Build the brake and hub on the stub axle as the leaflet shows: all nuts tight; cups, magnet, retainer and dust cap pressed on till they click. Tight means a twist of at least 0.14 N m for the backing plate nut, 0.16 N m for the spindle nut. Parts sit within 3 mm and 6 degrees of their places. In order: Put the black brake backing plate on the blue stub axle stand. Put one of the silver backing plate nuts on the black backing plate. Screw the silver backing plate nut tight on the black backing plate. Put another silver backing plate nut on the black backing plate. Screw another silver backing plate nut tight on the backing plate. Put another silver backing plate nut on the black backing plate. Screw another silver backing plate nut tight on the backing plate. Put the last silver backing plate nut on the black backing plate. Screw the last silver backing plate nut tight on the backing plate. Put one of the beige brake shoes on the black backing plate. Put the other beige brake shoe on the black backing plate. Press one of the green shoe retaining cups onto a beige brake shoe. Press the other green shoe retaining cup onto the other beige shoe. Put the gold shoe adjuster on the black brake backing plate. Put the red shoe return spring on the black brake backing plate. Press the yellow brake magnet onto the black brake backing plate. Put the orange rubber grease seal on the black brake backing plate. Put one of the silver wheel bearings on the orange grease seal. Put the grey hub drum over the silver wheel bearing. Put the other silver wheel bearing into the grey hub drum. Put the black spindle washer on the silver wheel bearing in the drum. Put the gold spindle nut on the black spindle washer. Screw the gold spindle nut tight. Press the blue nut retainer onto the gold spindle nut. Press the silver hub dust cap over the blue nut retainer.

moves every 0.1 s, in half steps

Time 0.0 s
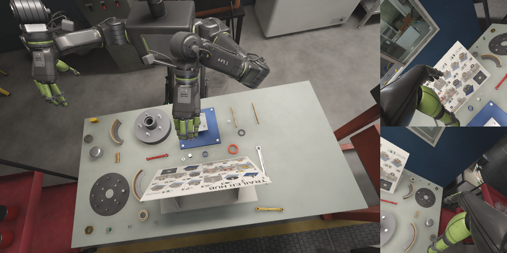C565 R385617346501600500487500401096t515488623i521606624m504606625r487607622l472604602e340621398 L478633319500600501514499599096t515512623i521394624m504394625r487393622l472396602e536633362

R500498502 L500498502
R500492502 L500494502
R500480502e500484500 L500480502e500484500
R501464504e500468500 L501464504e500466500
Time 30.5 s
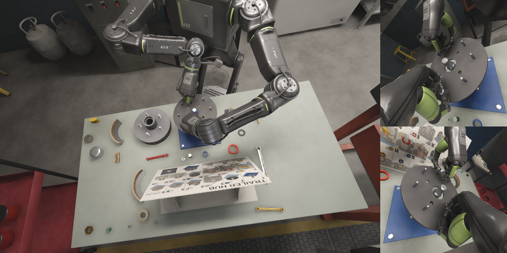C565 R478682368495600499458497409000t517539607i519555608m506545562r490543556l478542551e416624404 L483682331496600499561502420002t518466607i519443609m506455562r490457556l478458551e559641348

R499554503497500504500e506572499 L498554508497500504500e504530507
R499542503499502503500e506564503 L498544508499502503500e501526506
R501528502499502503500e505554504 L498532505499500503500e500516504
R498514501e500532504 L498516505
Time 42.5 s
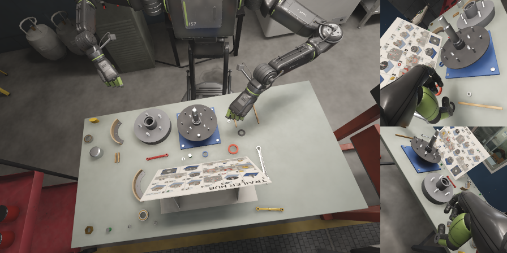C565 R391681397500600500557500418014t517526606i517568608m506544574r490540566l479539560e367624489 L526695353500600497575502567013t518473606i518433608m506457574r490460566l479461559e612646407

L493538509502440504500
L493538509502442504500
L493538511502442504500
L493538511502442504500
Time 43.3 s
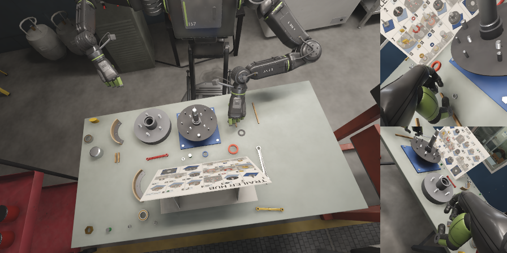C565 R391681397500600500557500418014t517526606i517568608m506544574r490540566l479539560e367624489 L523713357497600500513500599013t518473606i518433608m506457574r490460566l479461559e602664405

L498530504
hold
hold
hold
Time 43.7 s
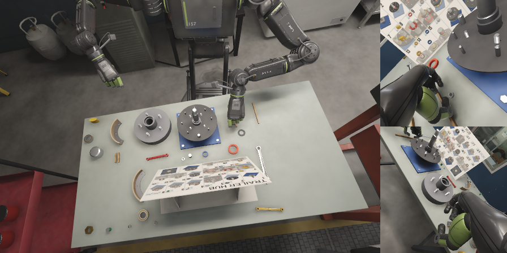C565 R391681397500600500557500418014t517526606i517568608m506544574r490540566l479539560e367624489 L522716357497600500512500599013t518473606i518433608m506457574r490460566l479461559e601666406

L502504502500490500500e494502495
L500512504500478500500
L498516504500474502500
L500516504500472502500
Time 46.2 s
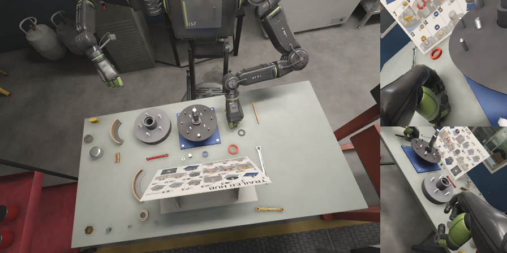C565 R391681397500600500557500418014t517526606i517568608m506544574r490540566l479539560e367625489 L522724357497600500483500599003t517467606i519442608m506457574r490460566l479461559e593674405

L502490502t501495497i501505497m500500497r500500497
L502482500m500500497r500500497l501500497
L502480502t501494498i501506497m500500497r500500497
L502476502i501507497m500500497r500500497l501499498
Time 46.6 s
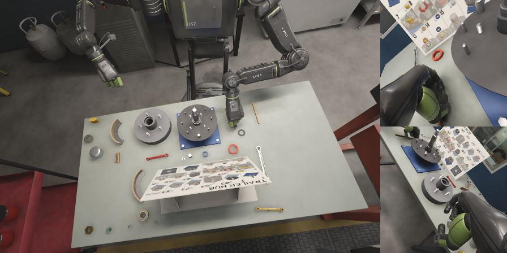C565 R391681397500600500557500418014t517526606i517568608m506544574r490540566l479539560e367625489 L522721357497600500483500599002t518466606i519442608m506457570r490460562l479460556e593673405

L502472502m500500497r500500497l500500498e501486490
L502468502m500500497r500500497l500500498
L502468502
L502480502m500500497r500499497l500499498
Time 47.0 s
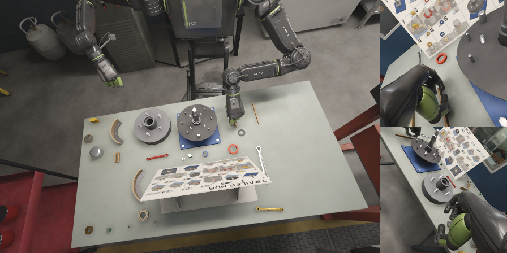C565 R391681397500600500557500418014t517526606i517568608m506544574r490540566l479539560e367624489 L522714357497600500483500599002t518466606i519443608m506457567r490460559l479460554e594670403

hold
Lm500500497l500499498
hold
L502494502m500499498r499499499l500499499
L502476502
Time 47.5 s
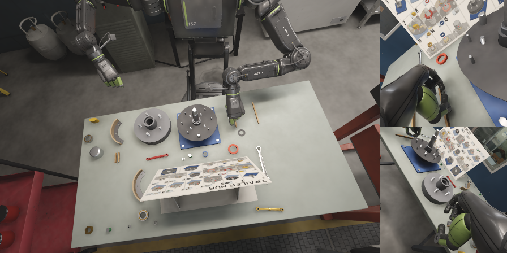C565 R391681397500600500557500418014t517526606i517568608m506544574r490540566l479539560e367624489 L522714357497600500483500599002t518466606i519443608m506456563r490459557l478459551e594670403

L502456502
L502452502m500499500r500498499
L502460502
L502476502
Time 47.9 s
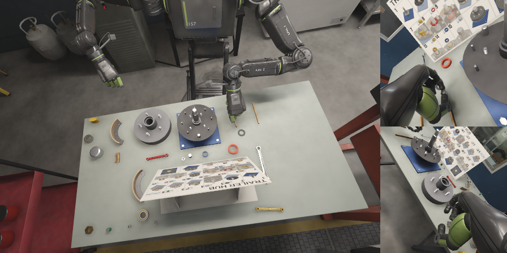C565 R391681397500600500557500418014t517526606i517568608m506544574r490540566l479539560e367624489 L522705357497600500483500599003t518466606i519443608m506455563r490457556l478458551e594667401

L500490502
hold
hold
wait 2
L504500502
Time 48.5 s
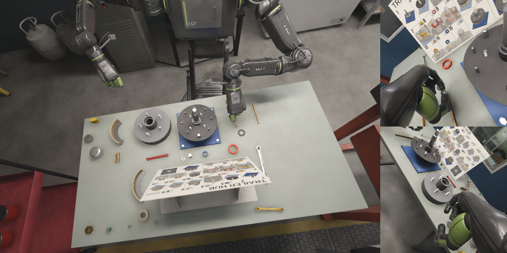C565 R391681397500600500557500418014t517526606i517568608m506544574r490540566l479539560e367624489 L522704357497600500483500599003t518466606i519443608m506455563r490457556l478458551e593667400

hold
L502500502
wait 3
B500501499
B500502497
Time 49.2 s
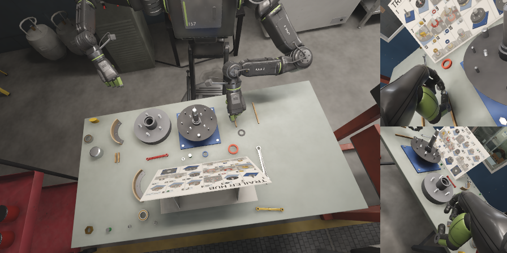C565 R391681397500600500557500418014t517526606i517568608m506544574r490540566l479539560e367624489 L522705357497600500483500599003t518466606i519443608m506455563r490457556l478458551e593667400

B500502496
hold
hold
hold
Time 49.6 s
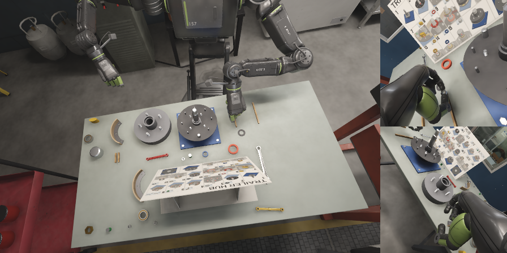C565 R391681398500600500557500418014t517526606i517568608m506544574r490540566l479539560e368624490 L522705357497600500484500599003t518466606i519443608m506455563r490457556l478458551e593667399

hold
hold
hold
L492472497500504500500
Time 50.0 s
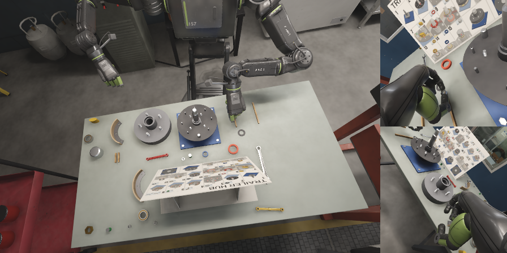C565 R391681398500600500557500418014t517526606i517568608m506544574r490540566l479539560e368624490 L521705357497600500484500599003t518466606i519443608m506455563r490457556l478458551e593667400

L477446492500510500500
L456432484500530500500
L439436476500548500500
L427454467500558500500
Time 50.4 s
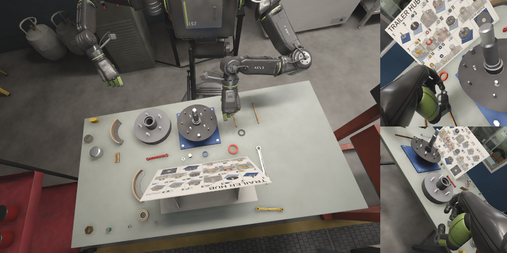C565 R391681398500600500557500418014t517526606i517568608m506544574r490540566l479539560e368624490 L512692353497600500505500600003t518466606i519443608m506455563r490457556l478458551e589662393

L418476466500560500500
L423506467500556500500
L433528472500548502500e468498485
L454542482500530502500
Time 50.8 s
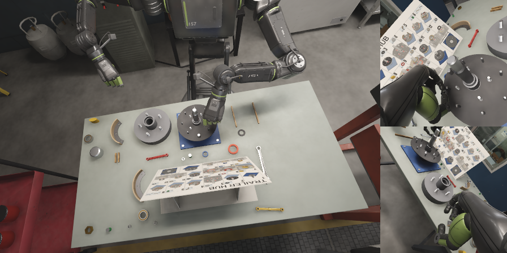C565 R391681398500600500557500418014t517526606i517568608m506544574r490540566l479539560e368624490 L496693345498600502544499590003t518466606i519443608m506455563r490457556l478458551e581660387

L475544490
L490530497
hold
hold
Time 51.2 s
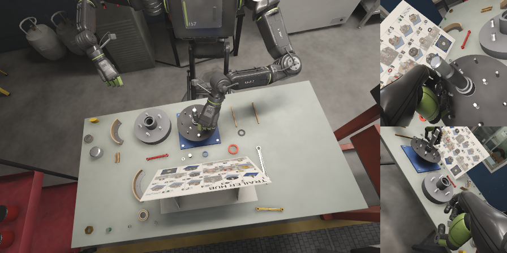C565 R391681398500600500557500418014t517526606i517568608m506544574r490540566l479539560e368624490 L492699344498600502548500588003t518466606i519443608m506455563r490457556l478458551e578662387

hold
L498508504
L495518507
L496516504
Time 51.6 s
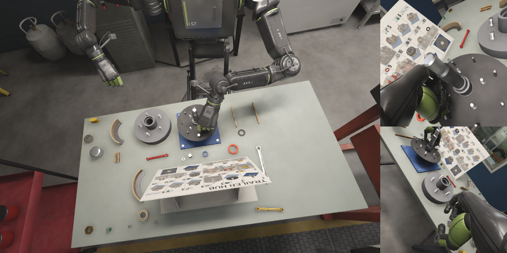C565 R391681398500600500557500418014t517526606i517568608m506544574r490540566l479539560e368624490 L491701345498600502548500588003t518466606i519443608m506455563r490457556l478458551e577663388

L500510502
L502508502
L502508502
L502506502
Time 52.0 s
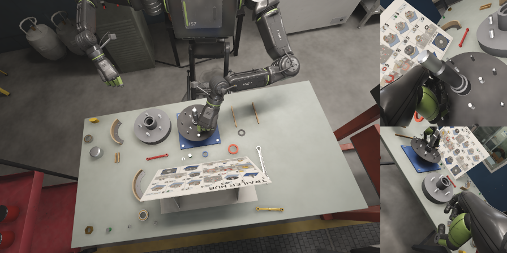C565 R391681398500600500557500418014t517526606i517568608m506544574r490540566l479539560e368624490 L491703344497600502548500588003t518466606i519443608m506455563r490457556l478458551e577664388

L502506502
hold
hold
L502502502500516500500t501493497i501507496
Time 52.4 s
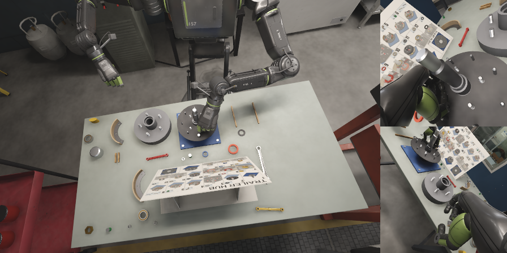C565 R391681398500600500557500418014t517526606i517568608m506544574r490540566l479539560e368624490 L491704344497600502549500587003t518466606i519443608m506455563r490457556l478458551e577665389

L502502502500534500500t501491496i501509495
L502502502500556500500
L500502504500576498500
L500502504500586498500e509462485
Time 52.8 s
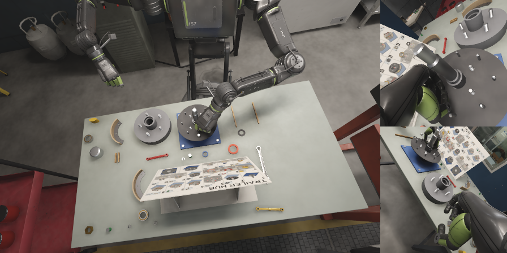C565 R391681398500600500557500418014t517526606i517568608m506544574r490540566l479539560e368624490 L491704344499600502583499556003t518466606i518442608m506455563r490457556l478458551e581661388

L500502504500584500500t501492496i502508495
L500500504500558502500t501497498i501503498
L500498504t500501500i500499500
Lt500503500i499497500
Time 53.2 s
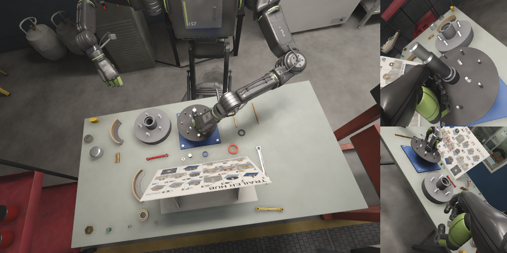C565 R391681398500600500557500418014t517526606i517568608m506544574r490540566l479539560e368624490 L491704344499600503596500526004t518467606i519442608m506455563r490457556l478458551e580657386

L502498504500502500500t500505500i499495500
L502498502
Lt500501500i500497500m500501504r500501502l500501501
Lm500502507r500502506l501502505
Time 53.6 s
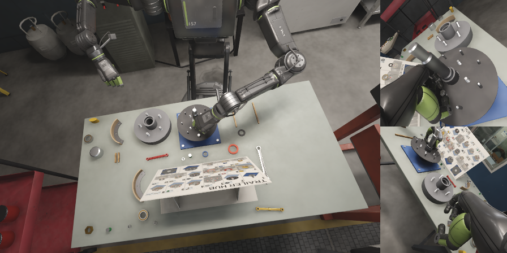C565 R391681398500600500557500418014t517526606i517568608m506544574r490540566l479539560e368624490 L491704344499600503597500526010t518471606i518437608m506456565r490457557l478459552e580657385

Li500499500m500502508r500501504l500501503
L502498502500484500500t499499500m500500506r500503504l501501505
L502500502500450500500m500500504r500502504l501501504e502540520
L504500500498420502500e491576535
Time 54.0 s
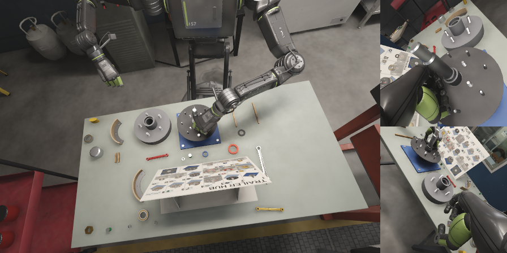C565 R391681398500600500557500418014t517526606i517568608m506544574r490540566l479539560e368624490 L491704344499600503588499548008t517470606i518436608m506457573r490460563l479461558e580660387

L506500499498402502500m500500502l500500502
L506498501498396500500r500500502
L502498504498398500500l500500501
L503500506498408500500i500502500r500499502
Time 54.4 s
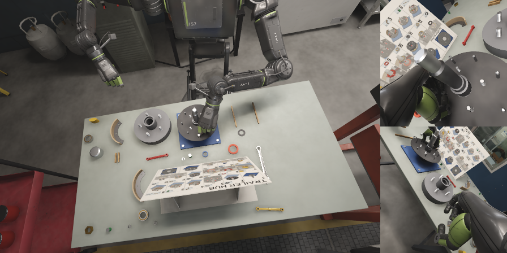C565 R391681398500600500557500418014t517526606i517568608m506544574r490540566l479539560e368625490 L491704344497600501533500595008t517469606i518436608m506457574r490460565l479461559e574671391

L502498504498442500500t501493498i501507497m500500499r500499500l500500499
L502498502500488500500t502483493i503515492m500500497r500500498l500500497
L504500500500542498500t500497501i500502501m500499500r500500501l501500500
L502498498500582498500t501495498i501504499m500500499r500500499l501500500
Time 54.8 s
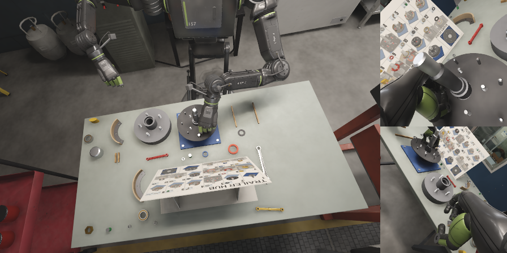C565 R391681398500600500557500418014t517526606i517568608m506544574r490540566l479539560e368625490 L491704345497600501538500593002t518466606i519441607m506456573r490460565l479461558e571673392

L500500498500600498500t502488493i502510494m500500497r500500498l500499498
L500500498500604500500t501486491i502513492l500500497
L498498500500602500500t501488493i501510494m500500497r500500497l501500498
L496496502500594500500t501490496i499509496m500500498l501500498e498460476
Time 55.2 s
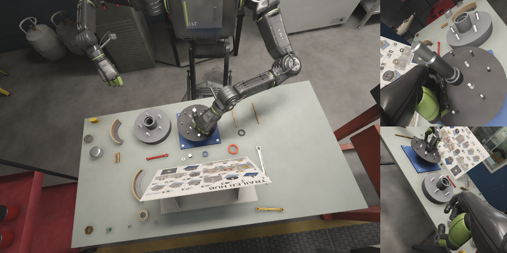C565 R391681398500600500557500418014t517526606i517568608m506544574r490540566l479539560e368625490 L491704344500600502590499543001t517465605i522442606m507457569r490460562l479460556e579665389

L498496500500558502500t501496499i498504499m500500501r500499500l500499500
L500496500500516502500t500501500i500499500r500500502l499500501
L502498502500468502500t500503501i500496500e501520512
L502500502500428500500l500500501e502538524
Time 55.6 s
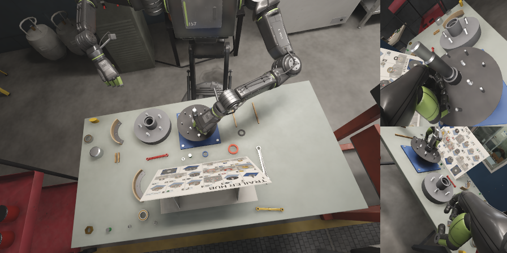C565 R391681398500600500557500418014t517526606i517568608m506544574r490540566l479539560e368624490 L491704344499600503590500544005t518468606i521440607m506457570r490460564l478460556e579663388

L504500502500406500500t500502500
L504500502498398502500t500500499
L502498504498396502500t500500498
L503498506498400502500t501501500i499501500m500500504r500500502l501501503
